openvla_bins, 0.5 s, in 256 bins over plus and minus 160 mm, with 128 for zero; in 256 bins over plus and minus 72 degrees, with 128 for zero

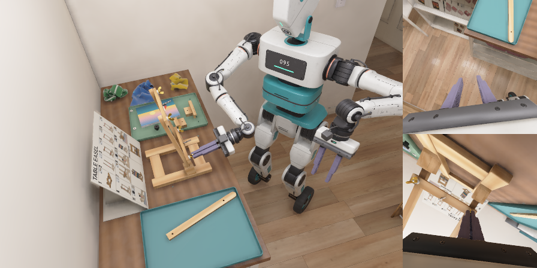R -29 91 1241, -91 42 -1, 39 84 -37, 3. L 429 145 1008, -10 83 54, -69 -45 56, 42. Base. Camera 1042, -9 -72 -69

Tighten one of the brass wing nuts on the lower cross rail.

128 128 128 37 169 126 8 128 128 128 128 128 128 83 128 128 128
